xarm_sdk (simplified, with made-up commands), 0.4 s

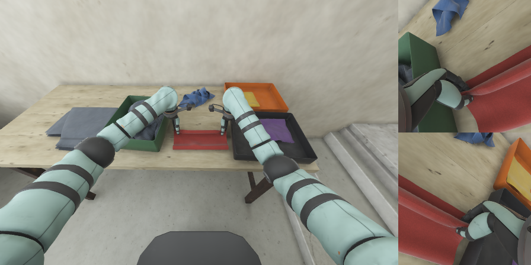R 581 -115 828, -50 14 -86, 83 -23 -52, 1, tips 13 32 104, 18 44 105, 3 46 105. L 587 105 829, -50 -14 -86, -82 -23 52, 2, tips 14 -31 103, 18 -46 104, 4 -47 105. Base. Head 0 40. Camera 165 0 1327, 64 0 -77, 0 -100 0
right.set_servo_cartesian([581.4, -114.6, 828.0, -149.0, -0.1, 74.5])
right.set_gripper_position(5)
right.move_thumb(13.2, 32.3, 103.5)
right.move_index(17.6, 44.3, 104.8)
right.move_middle(3.1, 46.5, 104.6)
left.set_servo_cartesian([586.5, 104.8, 829.2, 148.9, -0.2, -74.4])
left.set_gripper_position(25)
left.move_thumb(13.8, -31.4, 102.8)
left.move_index(18.0, -45.7, 104.0)
left.move_middle(4.0, -47.1, 104.6)
base.move(0.0, 0.0, 0.0)
head.move(0.0, 40.0)

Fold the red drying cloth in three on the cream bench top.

right.set_servo_cartesian([584.0, -115.8, 828.5, -146.8, 0.1, 72.7])
right.set_gripper_position(0)
right.move_thumb(13.4, 39.8, 101.1)
right.move_index(16.9, 39.0, 102.7)
right.move_middle(3.3, 44.5, 103.5)
left.set_servo_cartesian([589.1, 106.4, 829.6, 146.8, 0.2, -72.9])
left.set_gripper_position(6)
left.move_thumb(13.5, -37.2, 100.8)
left.move_index(17.6, -41.8, 102.5)
left.move_middle(4.1, -44.9, 103.6)
base.move(-0.2, 0.0, 0.0)
